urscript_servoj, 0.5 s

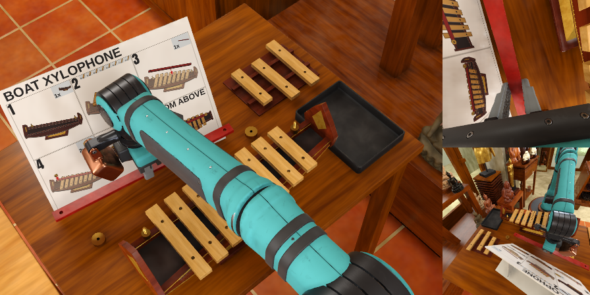R joints -11 21 82 0 77 -79, 853 155 93, 1 -1 -100, -100 -1 -1, 21. Camera 160 292 1140, 52 -24 -82, -49 -87 -5
servoj([-0.1950, 0.3702, 1.4233, -0.0083, 1.3394, -1.3871])
rq_move(206)

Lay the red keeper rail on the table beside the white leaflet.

servoj([-0.1929, 0.3930, 1.5286, -0.0077, 1.2087, -1.3890])
rq_move(255)
